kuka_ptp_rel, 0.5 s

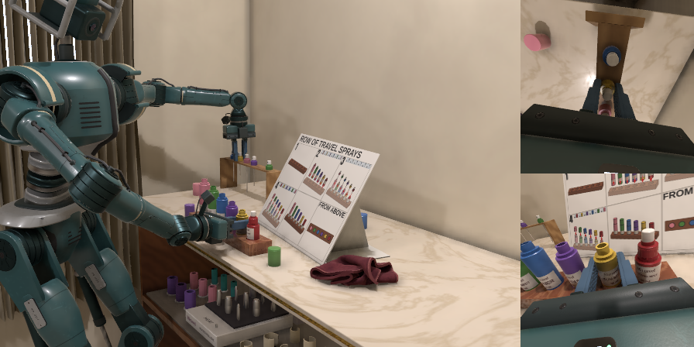R joints 61 22 -112 89 -73 -34 -40, 476 95 62, 55 83 -8, 83 -55 1, 32. L joints 104 103 -108 79 88 -83 -73, 271 674 131, 3 0 -100, 76 65 2, 22. Torso joints 410. Base. Camera 956 -1338 497, -28 94 -20, 96 29 0

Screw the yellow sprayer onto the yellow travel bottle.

R: PTP_REL {A1 0.04, A2 0.01, A3 0.01, A4 0.05, A5 0.07, A6 0.02, A7 -0.05}
R: GRIP(0.0)
L: PTP_REL {A1 1.71, A2 0.19, A3 8.76, A4 0.89, A5 -2.38, A6 -10.21, A7 1.05}
L: GRIP(1.2)
